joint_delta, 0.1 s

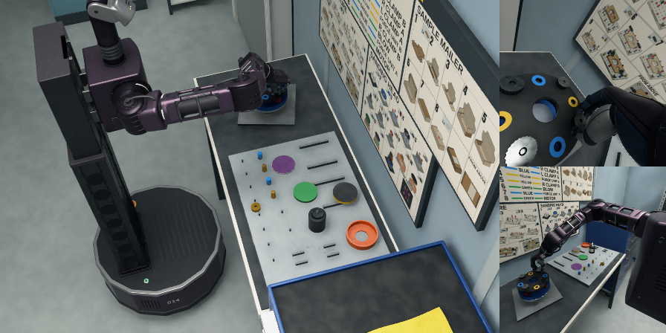R joints 100 18 -118 99 -125 54 -94, 538 29 117, 0 0 -100, 97 24 0, 18, tips 13 24 104, 21 54 105, 5 54 105, -8 34 51, -17 33 46. Torso joints 590. Base. Camera 129 -1400 1577, 12 61 -78, 96 -28 -7

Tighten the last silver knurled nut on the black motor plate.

R494445506476520634680485t502516495i498491497m500492497r500500499l500500499 T503 B500500500
